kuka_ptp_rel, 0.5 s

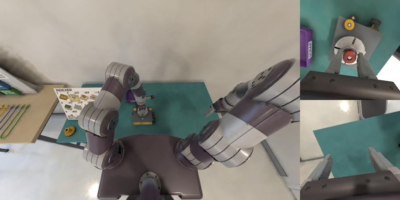R joints 45 1 18 121 0 39 -45, 267 -393 305, 0 0 -100, 0 100 0, 94. L joints -21 31 31 100 1 17 120, 395 61 127, 1 -1 -100, -98 -18 0, 39. Torso joints 857. Base. Head 0 57. Camera 12 -2 860, 54 0 -84, 0 -100 0

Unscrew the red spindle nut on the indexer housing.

L: PTP_REL {A1 0.02, A2 -0.25, A3 0.71, A4 -1.05, A5 0.13, A6 1.29, A7 -64.14}
